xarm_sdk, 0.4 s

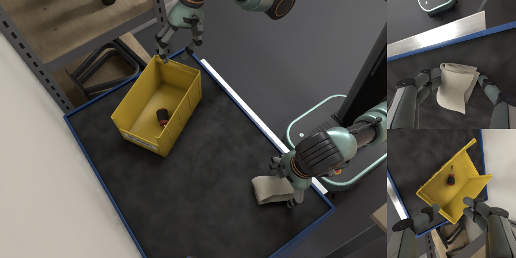R 708 -231 191, 45 4 -89, 88 -18 44, 43, tips 0 -31 145, 12 30 147, -12 30 147. L 655 161 29, 4 -19 -98, 30 94 -17, 69, tips 0 60 146, 12 -26 147, -12 -26 147. Camera 961 331 878, -21 -44 -87, -83 56 -8
right.set_servo_cartesian([707.8, -231.4, 191.4, 153.7, -6.6, 81.7])
right.set_gripper_position(292)
right.move_thumb(0.0, -30.7, 145.4)
right.move_index(11.5, 29.7, 146.9)
right.move_middle(-11.5, 29.9, 147.0)
left.set_servo_cartesian([654.9, 161.3, 28.6, -170.3, 5.6, 163.0])
left.set_gripper_position(468)
left.move_thumb(0.0, 60.2, 145.7)
left.move_index(11.5, -26.4, 146.7)
left.move_middle(-11.5, -26.4, 147.0)

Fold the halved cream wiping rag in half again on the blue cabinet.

right.set_servo_cartesian([707.8, -230.9, 191.5, 153.7, -6.6, 81.7])
right.set_gripper_position(290)
right.move_index(11.5, 29.8, 146.9)
right.move_middle(-11.5, 30.0, 147.0)
left.set_servo_cartesian([655.6, 165.1, 35.7, -163.2, 5.8, 162.7])
left.set_gripper_position(466)
left.move_thumb(0.0, 60.0, 145.8)
left.move_index(11.5, -26.5, 146.7)
left.move_middle(-11.5, -26.7, 146.9)
